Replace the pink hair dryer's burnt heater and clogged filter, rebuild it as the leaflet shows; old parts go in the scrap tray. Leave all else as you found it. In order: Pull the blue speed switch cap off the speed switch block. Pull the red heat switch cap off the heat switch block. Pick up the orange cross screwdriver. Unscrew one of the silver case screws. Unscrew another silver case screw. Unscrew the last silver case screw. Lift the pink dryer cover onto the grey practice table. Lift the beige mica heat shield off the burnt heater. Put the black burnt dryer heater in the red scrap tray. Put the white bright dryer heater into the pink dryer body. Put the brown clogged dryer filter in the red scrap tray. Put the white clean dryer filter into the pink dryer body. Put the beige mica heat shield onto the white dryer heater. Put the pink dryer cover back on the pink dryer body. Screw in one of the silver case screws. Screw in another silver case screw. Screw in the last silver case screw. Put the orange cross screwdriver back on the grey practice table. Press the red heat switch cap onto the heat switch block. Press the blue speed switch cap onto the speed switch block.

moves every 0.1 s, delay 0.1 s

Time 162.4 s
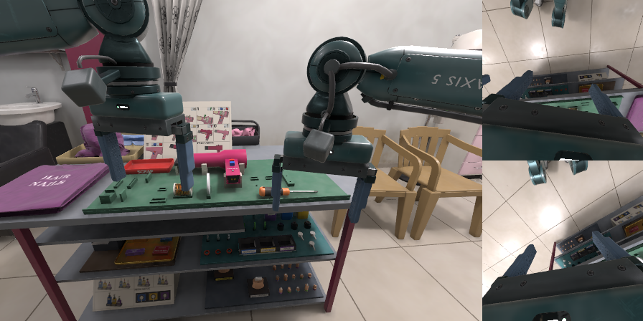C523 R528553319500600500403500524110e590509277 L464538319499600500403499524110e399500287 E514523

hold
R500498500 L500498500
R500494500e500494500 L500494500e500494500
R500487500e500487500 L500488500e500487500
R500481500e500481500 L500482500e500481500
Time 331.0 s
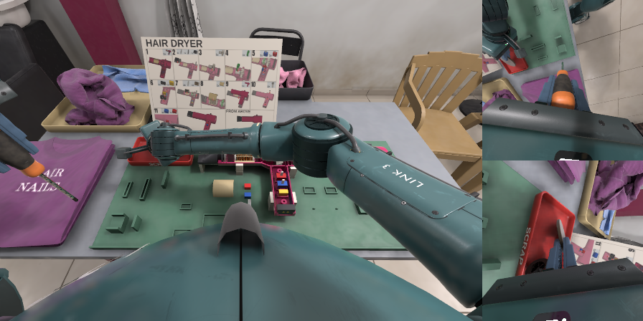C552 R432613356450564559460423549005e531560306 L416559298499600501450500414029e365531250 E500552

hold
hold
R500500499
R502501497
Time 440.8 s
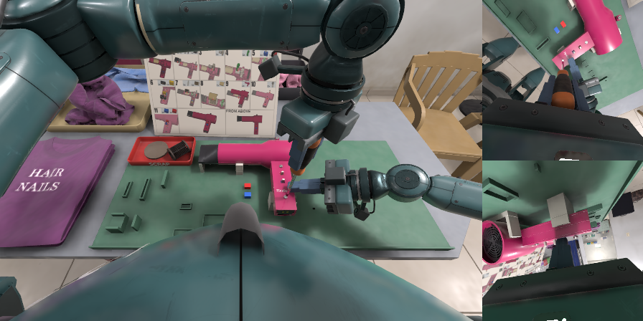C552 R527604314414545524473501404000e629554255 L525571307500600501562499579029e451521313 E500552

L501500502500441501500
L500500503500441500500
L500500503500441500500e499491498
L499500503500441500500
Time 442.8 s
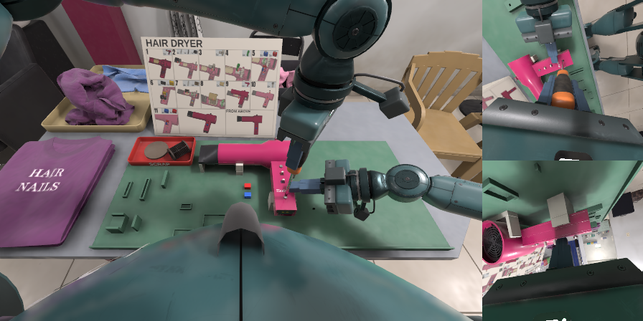C552 R527604314414545524473501404000e629554255 L523572308499600501437501422029e450504307 E500552

L501502501500547500500e500512505
L502501502500557500500
L502501502499559501500
L502501501500559500500e501513505
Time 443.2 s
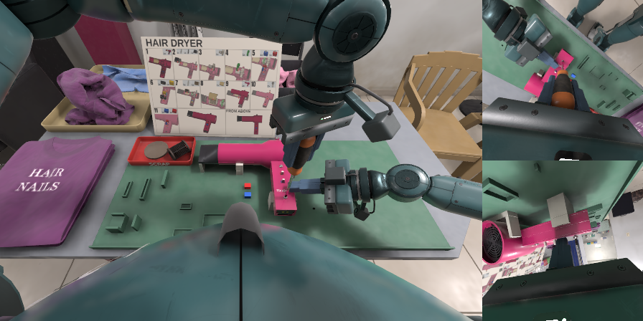C552 R527604314414545524473501404000e629554255 L524572309499600501400499495029e450510310 E500552

L502501501500559500500
L502501500500559500500
L502501500500560500500e502511503
L502501499500560500500
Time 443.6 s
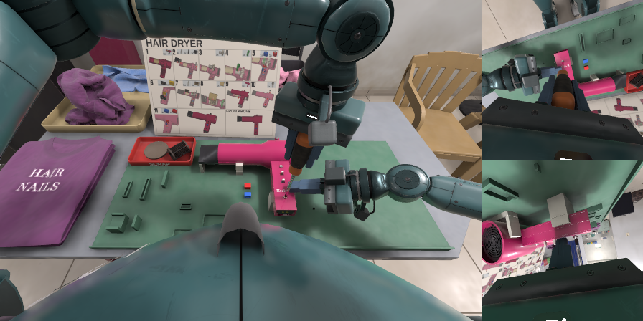C552 R527604314414545524473501404000e629554255 L525572309499600501425499566029e451515311 E500552

L502501499500559500500
L502501499500559500500e501508502
L501501499500559500500
L501501498500560499500
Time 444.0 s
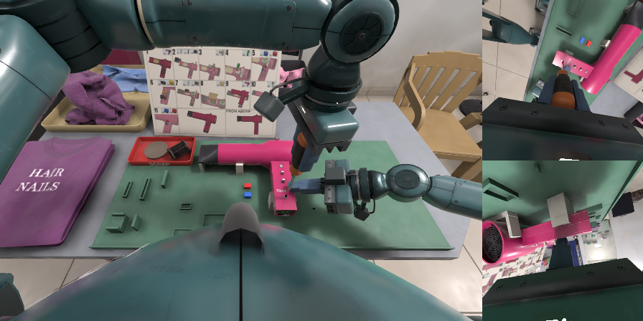C552 R527604314414545524473501404000e629554256 L525572308499600501515499599029e452519312 E500552

L500501498500560499500e500508502
L500501498500559499500
L500501498500559499500
L500501498500559499500e500506501
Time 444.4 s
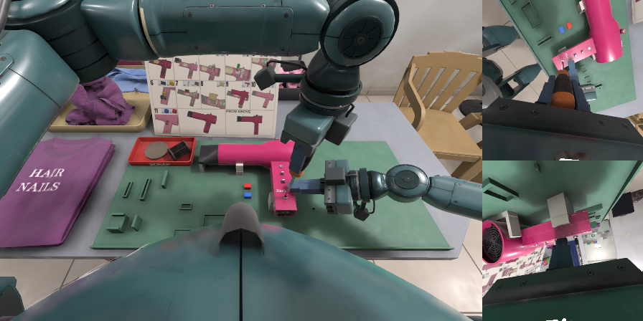C552 R527605314414545524473501404000e629554256 L525573307499600501580500560029e452523313 E500552

L499501498500560499500
L499501499499560499500
L499501500499559500500
L499501500499559500500e498506501
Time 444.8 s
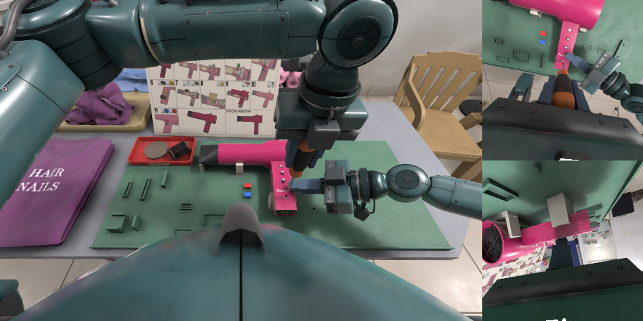C552 R527604314414545524473501404000e630554255 L524573307499600502597502476029e451526313 E500552

L498501500499555499500
L499497500499535499500
L500494500499509500500
L501495499499478500500
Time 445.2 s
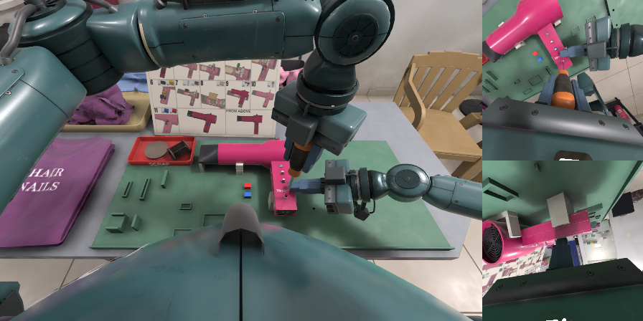C552 R527604314414545524473501404000e630554255 L524571307499600501573502432029e451526314 E500552

L502498500500453500500e500492499
L502499500500442500500
L502500501500441500500
L503500501500441500500e502491498
